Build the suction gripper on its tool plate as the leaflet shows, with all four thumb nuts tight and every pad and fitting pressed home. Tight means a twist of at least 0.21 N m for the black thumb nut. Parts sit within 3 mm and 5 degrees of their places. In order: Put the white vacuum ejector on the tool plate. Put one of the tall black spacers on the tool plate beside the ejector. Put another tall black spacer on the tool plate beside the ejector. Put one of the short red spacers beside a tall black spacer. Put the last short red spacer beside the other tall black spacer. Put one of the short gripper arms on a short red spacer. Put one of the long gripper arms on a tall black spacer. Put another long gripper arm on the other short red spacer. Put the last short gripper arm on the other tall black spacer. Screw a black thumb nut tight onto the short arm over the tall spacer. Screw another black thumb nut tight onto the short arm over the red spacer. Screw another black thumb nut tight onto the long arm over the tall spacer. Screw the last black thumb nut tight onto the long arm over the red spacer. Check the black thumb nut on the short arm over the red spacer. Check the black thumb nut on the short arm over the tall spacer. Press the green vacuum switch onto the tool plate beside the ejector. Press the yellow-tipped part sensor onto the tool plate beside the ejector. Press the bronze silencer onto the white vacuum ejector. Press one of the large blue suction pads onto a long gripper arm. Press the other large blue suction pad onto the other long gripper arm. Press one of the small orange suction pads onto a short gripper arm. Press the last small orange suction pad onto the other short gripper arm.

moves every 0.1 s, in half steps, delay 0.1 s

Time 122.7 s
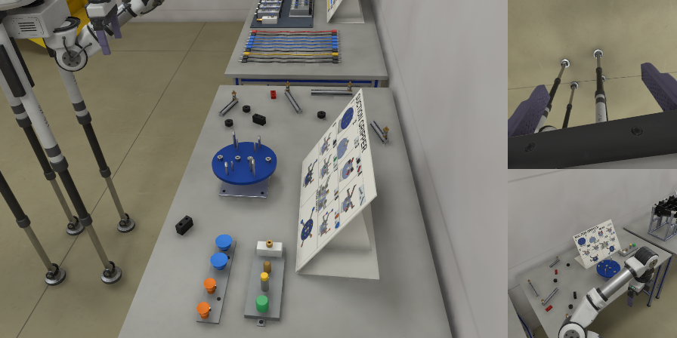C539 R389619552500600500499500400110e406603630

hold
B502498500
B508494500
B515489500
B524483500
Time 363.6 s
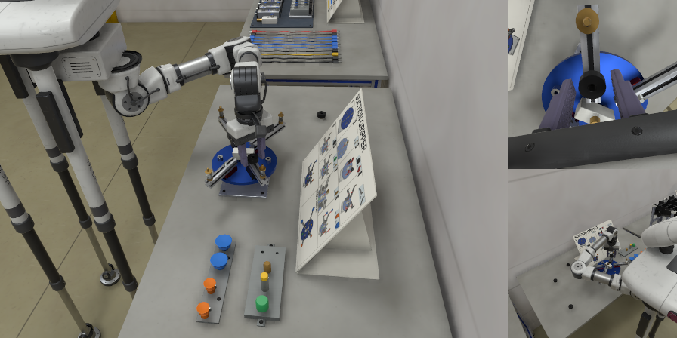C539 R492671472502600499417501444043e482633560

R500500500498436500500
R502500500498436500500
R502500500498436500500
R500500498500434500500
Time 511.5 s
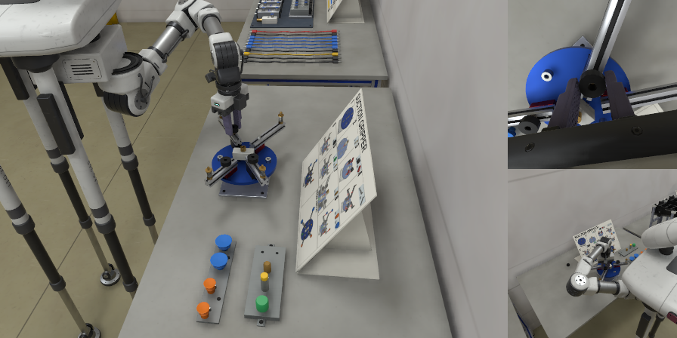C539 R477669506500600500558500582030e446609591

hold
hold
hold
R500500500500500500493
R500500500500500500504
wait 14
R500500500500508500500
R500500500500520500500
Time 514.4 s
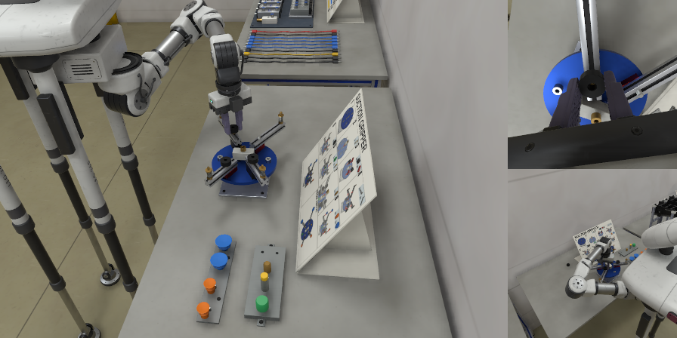C539 R477669506500600500589500546028e449616592

R500500500500532502500
R500500502500532502500
R500500502500532500500
R500500500500532500500
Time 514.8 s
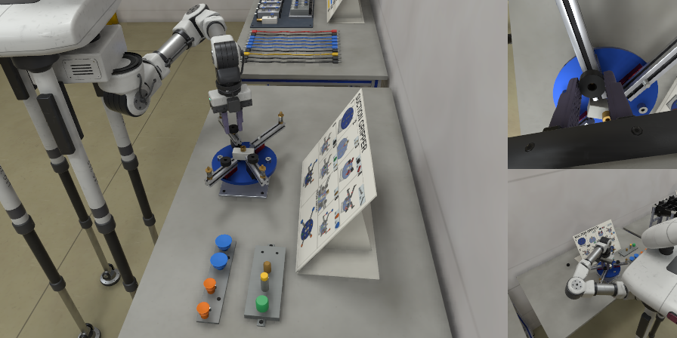C539 R477669506500600500596500528028e450619592

R500500500500532500500
R500500500500532500500
R500500502500532500500
R500500502500532500500
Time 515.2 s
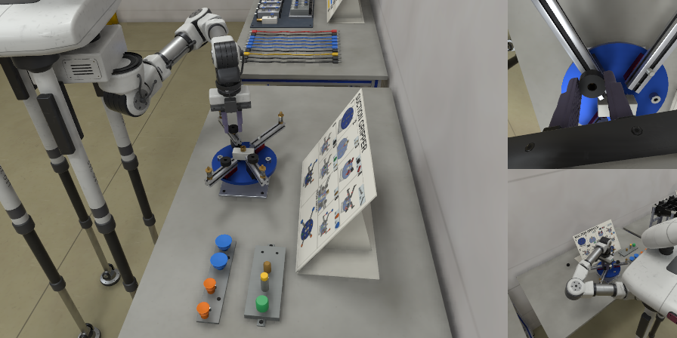C539 R477669506500600500600500502028e452623592

R500500500500526500500
hold
hold
hold
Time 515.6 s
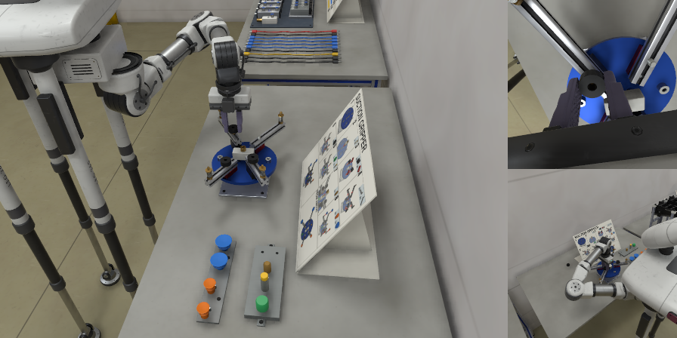C539 R477669506500600500600500491028e453624592

R500500502500516500500
R500500502500546500500
R500500500500568500500
R498500500500574500500
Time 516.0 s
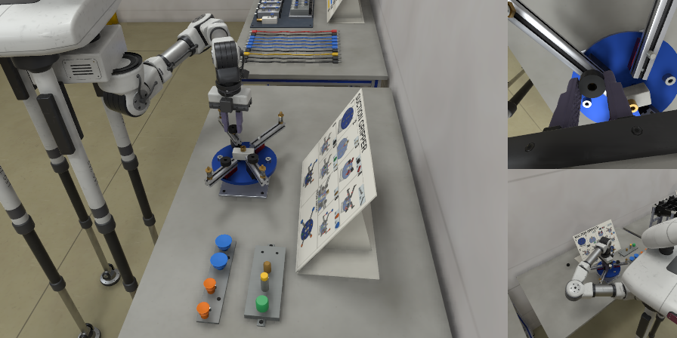C539 R477669506500600500593500464028e455628592

R498500500500574500500
R500500500500576500500
R500500500500576500500
R500500500500576500500
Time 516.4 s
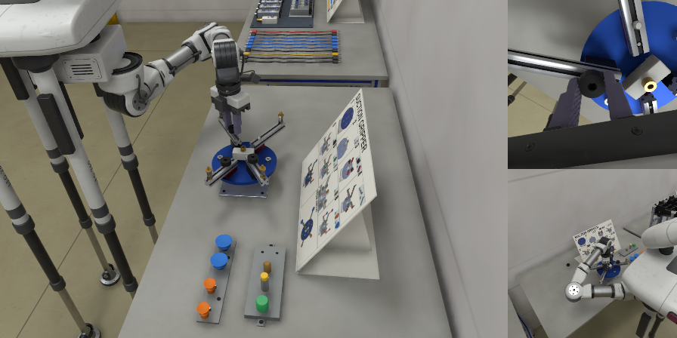C539 R477669506500600500567500425028e457633591

R500500500500576500500
R500500500500576500500
R500500502500576500500
R500500502500576500500
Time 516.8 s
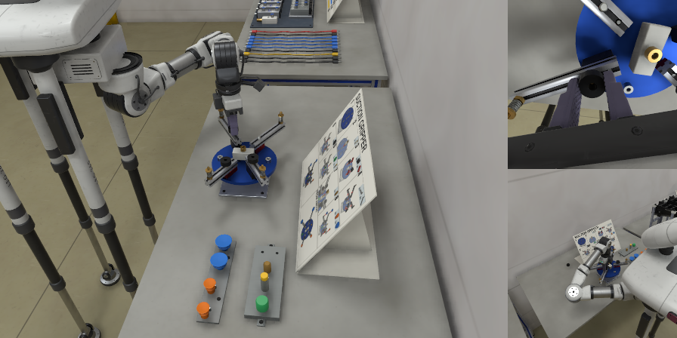C539 R477669506500600500512500401028e460642590

R500500500500576500500
R500500500500576500500
R500500500500576500500
R500500502500574500500
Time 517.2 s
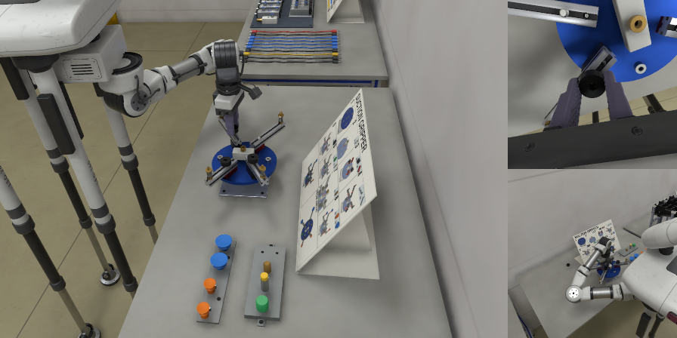C539 R477669507500600500459500409028e462648587

R500500502500574500500
R500500500500576500500
R500500500500560500500
R500500500500530500500
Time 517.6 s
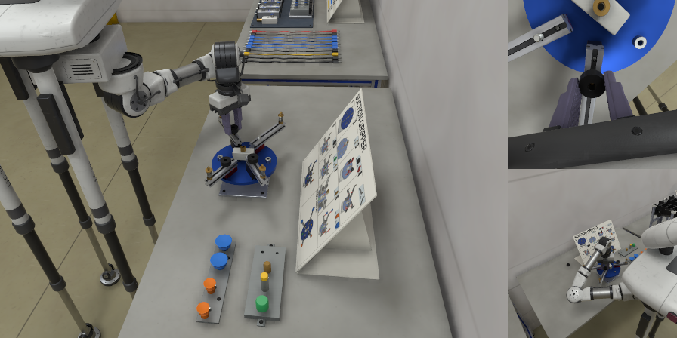C539 R477669507500600500420500440028e464653585

hold
hold
R500500500500500500516
hold
hold
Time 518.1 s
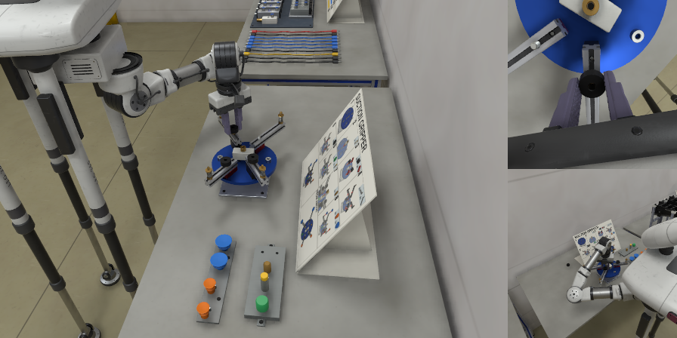C539 R477669507500600500418500443033e464652586

hold
hold
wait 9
R500500500500486500500
R500500500500462500500
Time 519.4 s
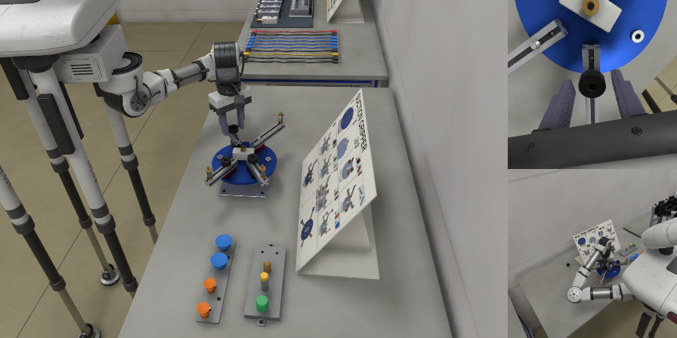C539 R477669507500600500418500442044e464652586

R500500500500442500500
R500500500500436500500
R500500500500436500500
R500500500500436500500
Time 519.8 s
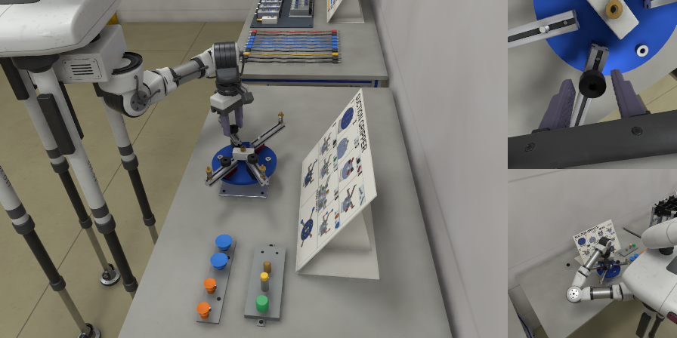C539 R477669507500600500447500415044e462648588

R500500500500434500500
R502500500500434500500
R502500500500436500500
R500500498500436500500
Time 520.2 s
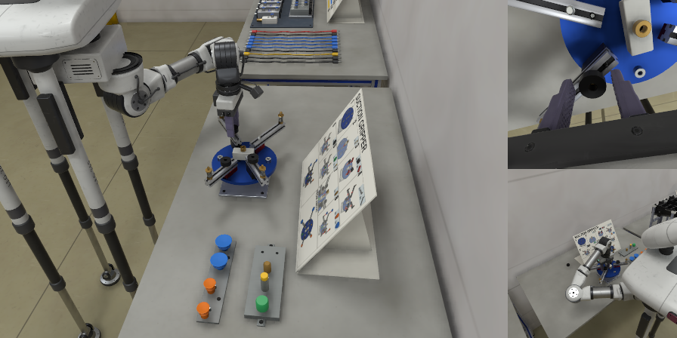C539 R477669507500600501486501401044e461644589

R500500500500436500500
R500498500500436500500
R500498500500436500500
R498500500500436500500
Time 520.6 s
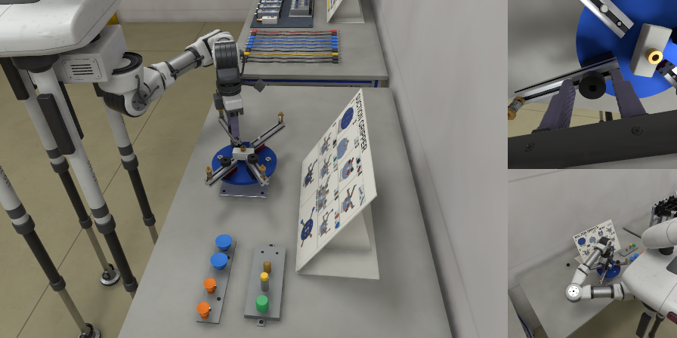C539 R477669506500600501537501407044e458636590

R498500500500436500500
R500500500498434500500
R500500500500434498500
R500500500500436500500
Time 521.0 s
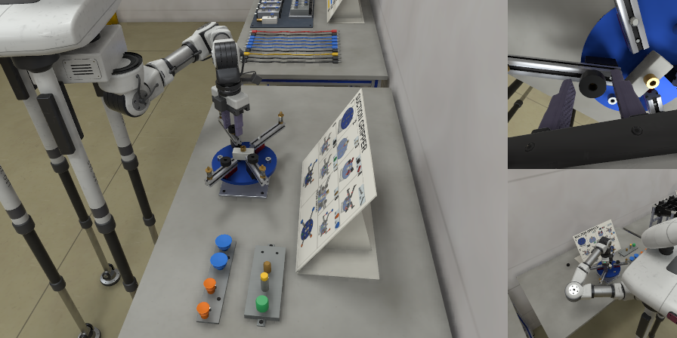C539 R477669506500600501571501429044e456632591

R500500500500436500500
R502500500500436500500
R500500500500436500500
R500500500500436500500
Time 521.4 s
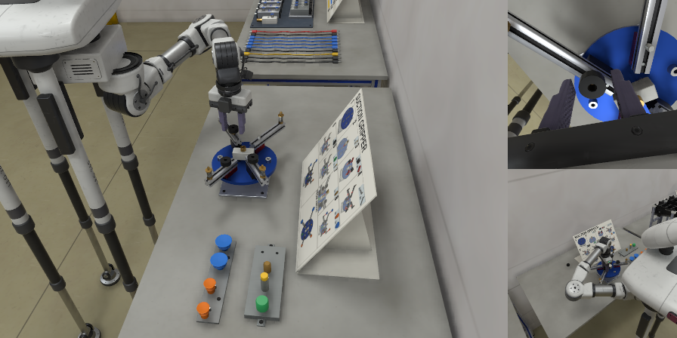C539 R477669506500600501596501474044e453624592

R500500500500436500500
R500500500500436500500
R500500502500434500500
R500498500500434498500
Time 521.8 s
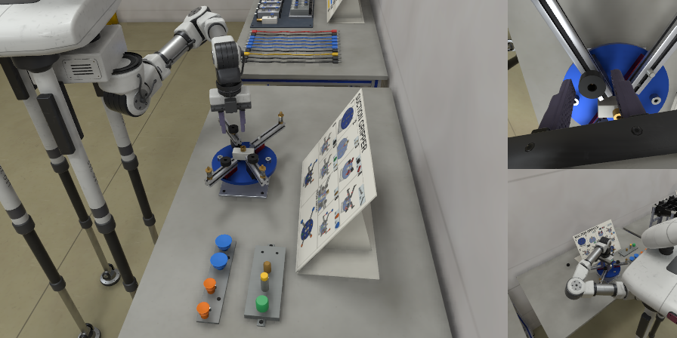C539 R477669506499600501598501520044e450618592

R500498500500436498500
R500500500500450500500
R500502500500474500500
hold
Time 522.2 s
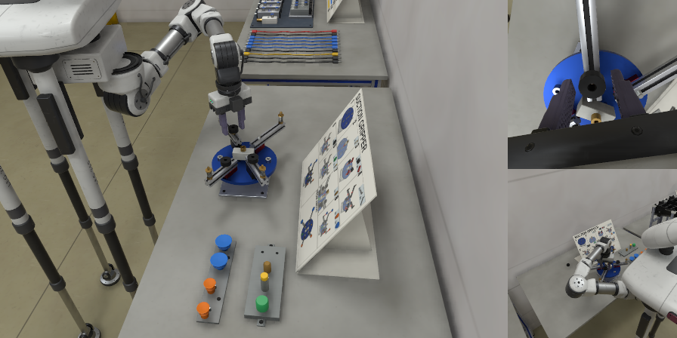C539 R477669506500600500584500555044e448613592

hold
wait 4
R500498500500500500493
hold
R500500500
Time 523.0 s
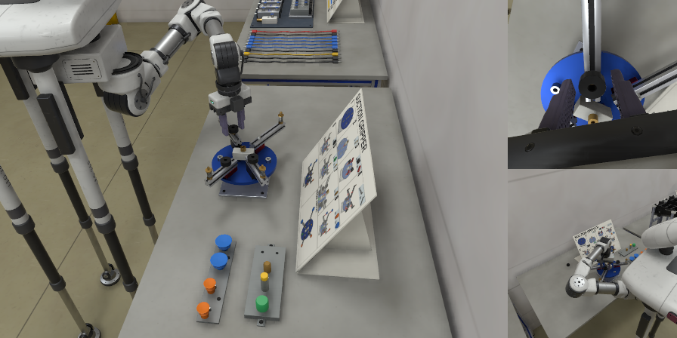C539 R477669506500600500582500557044e448613592

R500502500500500500504
hold
R500500500500500500493
hold
